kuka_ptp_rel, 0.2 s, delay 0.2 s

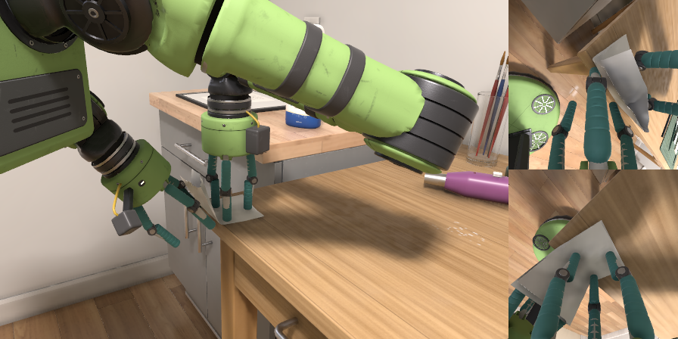R joints 30 63 -43 141 68 -102 -152, 305 -233 13, 0 0 -100, 61 -79 0, 46. L joints 59 -3 -105 121 -161 84 -16, 268 -183 -6, 39 -51 -77, 47 -61 64, 66. Torso joints 619. Camera -271 -408 286, 92 22 -33, 24 -97 1

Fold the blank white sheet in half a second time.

L: PTP_REL {A1 0.33, A2 -0.39, A3 0.64, A4 -0.57, A5 0.70, A6 -0.12, A7 -0.40}
